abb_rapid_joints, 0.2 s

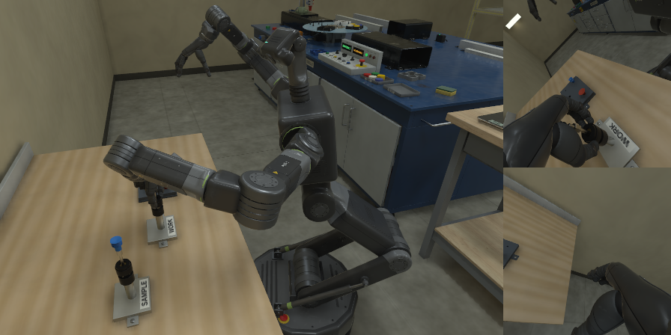R joints 133 51 -74 105 -88 104 -126, 451 -221 1153, 0 0 -100, 100 0 0, 96, tips 15 -12 123, 21 106 124, 4 106 125, -13 107 122, -28 104 102. L joints 132 71 -111 89 134 -84 -65, 457 352 975, 0 -1 -100, -11 99 -1, 27, tips 16 -26 124, 24 -68 125, 6 -67 125, -10 -43 56, -22 -42 51. Torso joints 180. Camera 147 1084 1525, 6 -85 -52, -100 -6 -1
T_ROB_R: MoveAbsJ [133.2,50.7,-73.7,105.3,-88.4,103.8,-125.6], vmax, fine, tool0;
T_ROB_R: g_MoveTo 96.0;
T_ROB_R: Set_thumb [14.9,-12.0,123.1];
T_ROB_R: Set_index [21.1,105.7,124.2];
T_ROB_R: Set_middle [3.9,106.2,125.3];
T_ROB_R: Set_ring [-12.5,106.7,121.6];
T_ROB_R: Set_little [-28.2,104.4,102.2];
T_ROB_L: MoveAbsJ [132.3,70.6,-111.2,88.7,134.2,-84.2,-65.3], vmax, fine, tool0;
T_ROB_L: g_MoveTo 26.5;
T_ROB_L: Set_thumb [15.6,-26.2,123.9];
T_ROB_L: Set_index [24.1,-68.2,125.3];
T_ROB_L: Set_middle [6.1,-67.2,124.7];
T_ROB_L: Set_ring [-10.1,-43.2,55.9];
T_ROB_L: Set_little [-21.6,-41.5,51.0];
Set_torso [180.3];

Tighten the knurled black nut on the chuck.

T_ROB_R: MoveAbsJ [133.3,50.7,-73.6,105.3,-88.3,104.0,-125.5], vmax, fine, tool0;
T_ROB_L: MoveAbsJ [127.9,61.7,-110.0,78.4,139.4,-99.9,-90.6], vmax, fine, tool0;
T_ROB_L: g_MoveTo 11.5;
T_ROB_L: Set_thumb [15.2,-36.4,121.4];
T_ROB_L: Set_index [23.0,-63.3,124.1];
T_ROB_L: Set_middle [6.2,-62.2,123.3];
T_ROB_L: Set_ring [-10.4,-42.7,56.0];
T_ROB_L: Set_little [-21.0,-41.1,51.4];
